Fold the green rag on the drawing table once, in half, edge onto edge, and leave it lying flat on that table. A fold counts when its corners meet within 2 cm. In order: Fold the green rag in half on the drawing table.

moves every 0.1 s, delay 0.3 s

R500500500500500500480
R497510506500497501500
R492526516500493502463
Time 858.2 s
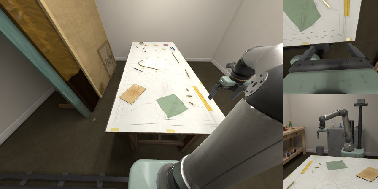C545 R611598341500600500600500498110e555525271

R489538523500491502500
R488541525500490502477
R487541526500490502500
R487542526500490501478
R487541525500489500500
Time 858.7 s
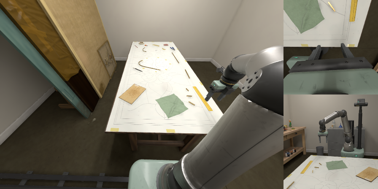C545 R607610348497600500600503509052e558526276

R487541525500489500500
R488542526501489500500
R488542525501490500500
R489539522500491500500
R491533519500492500500
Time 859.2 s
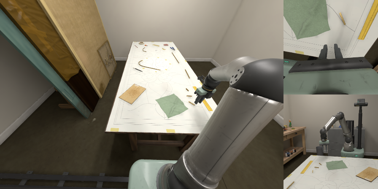C545 R600634362496600498596504529022e565532290

R494522512501494500500
R498509505
hold
R500500500
hold
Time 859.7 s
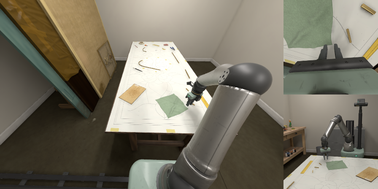C545 R595651372496600498590504543022e570541303

R500506499
R500515499
R499520499
R499518499
R500514499
R500512499
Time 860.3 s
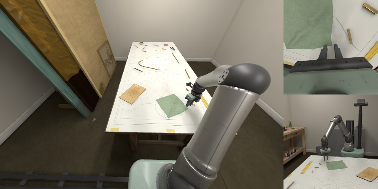C545 R595654372496600499590504542022e571542304

R500507500
R500503500
hold
hold
R498503499500500500492
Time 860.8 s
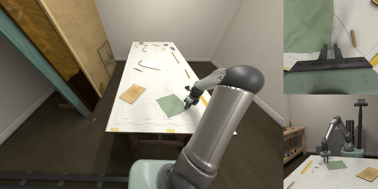C545 R595661371496600499590504542022e573544307

R497502499500500500486
R496502498
R496502498500500500495
R496502498
R497502499
hold
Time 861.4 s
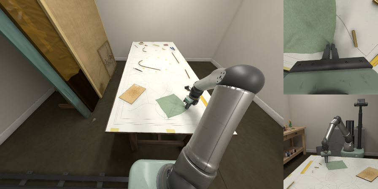C545 R594660371496600499590504542002e572544306

R498500499
R497492499
R496482497
R491474493
R486471490
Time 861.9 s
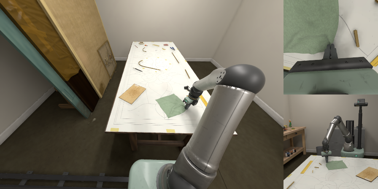C545 R592660370496600499590504542002e571543306

R480473487
R475478483
R471484482
R470489482
R468495483
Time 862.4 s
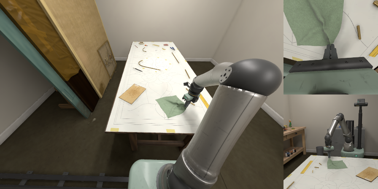C545 R585646365496600499591504542002e565536297

R470499485
R482501491
R494500497
R500500500
hold
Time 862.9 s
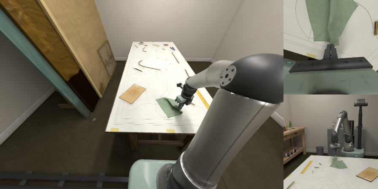C545 R569642356496600499591504542002e555529287

hold
R500500500
hold
R497501499
R486505495
R477510491
R474516489
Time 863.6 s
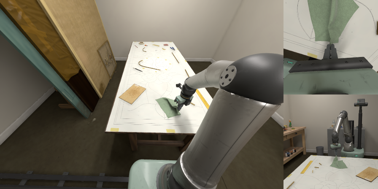C545 R568643355496600499591504542002e555529286

R477520490
R482522492
R488522495
R493520498
R497516499500500500520
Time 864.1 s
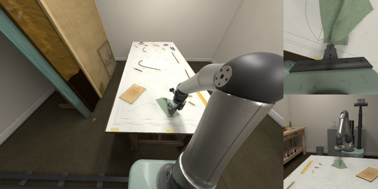C545 R557650350496600499591504542002e552528286

R499509499
hold
R500501500
hold
hold
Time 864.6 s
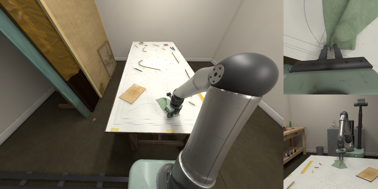C545 R554659349496600498591504542022e553531292

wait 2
R505486507500501500500
R511473515500502500500
R519472525500504500500
R525478533500506500500
R529485538500506500500
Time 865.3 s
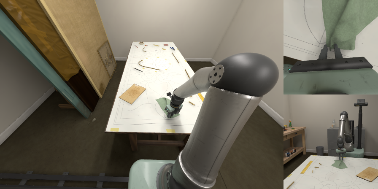C545 R555656350496600498591504542022e553530291

R530492540500505500500
R530499541500505500500
R529504539500506500500e520521529
R525509534500505500500
R520512526500504499500
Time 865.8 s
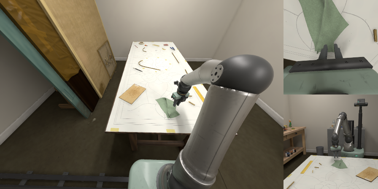C545 R568646368496600499594504533022e557534297

R511508515
hold
R500500500501500500500
hold
R499501500
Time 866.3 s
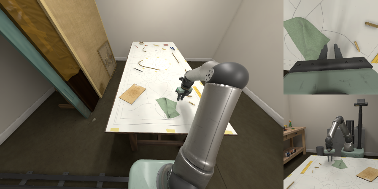C545 R580650384496600498597504526022e565544310

R496510502
R493521503
R494523503
R496519502
R498513502
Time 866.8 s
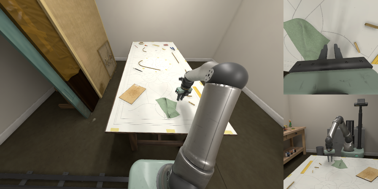C545 R579652385496600499597504526022e565545311

R499509500
R500504500
R500502500500500500497
R499503500
R498502499500500500493
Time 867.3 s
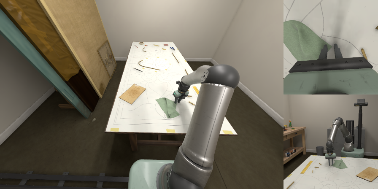C545 R577661386496600499597504526022e565548315

R497502499
R497502499500500500494
R496502498500500500494
R497503498500500500495
R497503499
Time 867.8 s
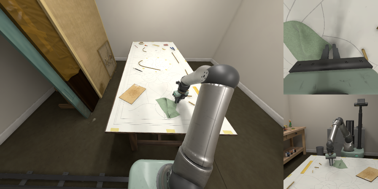C545 R577661386496600499597504526012e565548315

R498502499
R498502499
R498500499
R497492498499502500500
R495482498499504500500
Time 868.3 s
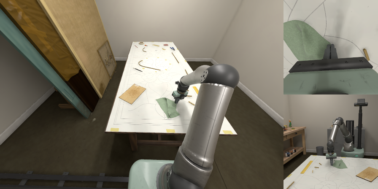C545 R575661386496600500597504526001e564548315

R490472499500507500500
R484469501500510500500
R477471502500511500500
R472475503500511500500
R467480504500511500500
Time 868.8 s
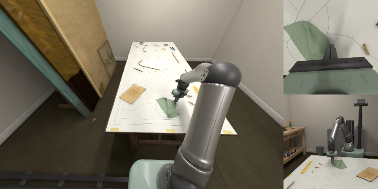C545 R573653385496600499598504520001e562544311

R465486505500512500500
R464494505500512500500
R466499505500511500500
R479501503
R493501501500502501500
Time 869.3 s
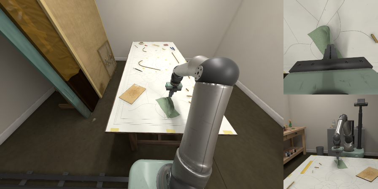C545 R557641387496600500600504498001e552539307

hold
hold
hold
hold
hold
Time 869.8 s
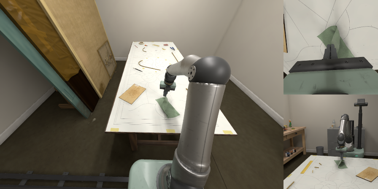C545 R547641388496600501599504488001e548539308

hold
hold
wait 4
R488505501500505500500
R476512503500509500500
R472519505500511499500
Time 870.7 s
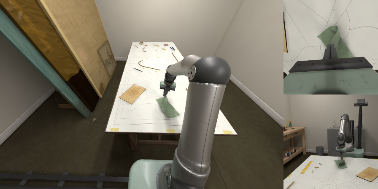C545 R547641388496600501599504488001e548539308

R477523506500511500500
R483525505500511500500
R489524504500509500500
R493521503500505500500
R497517503500502500529
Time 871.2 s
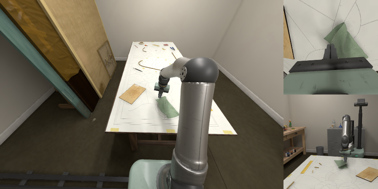C545 R537648390496600501596504473001e543542312

R499510502
R500505501
hold
hold
hold
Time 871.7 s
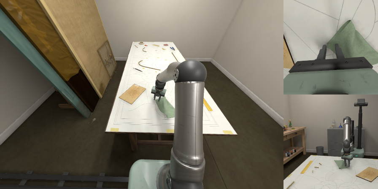C545 R533659391496600501593504464030e541546318

R499487498
R497475497
R494466494
R491463492
R489461490
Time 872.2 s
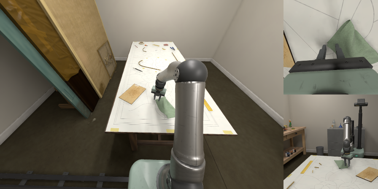C545 R533655391496600501593504464030e541545317

R488463489
R489465489
R490469491
R494482495
hold
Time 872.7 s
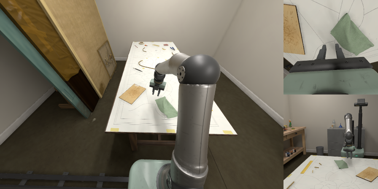C545 R528635386496600501593504464030e539537305

hold
hold
hold
hold
hold
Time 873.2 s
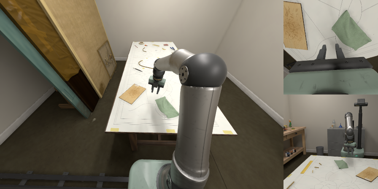C545 R526629384496600501593504464030e538534301

hold
hold
hold
hold
hold
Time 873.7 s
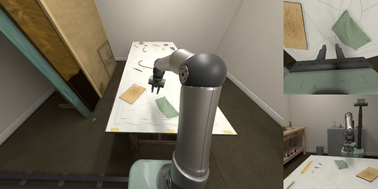C545 R526629384496600501593504464030e538534301

done
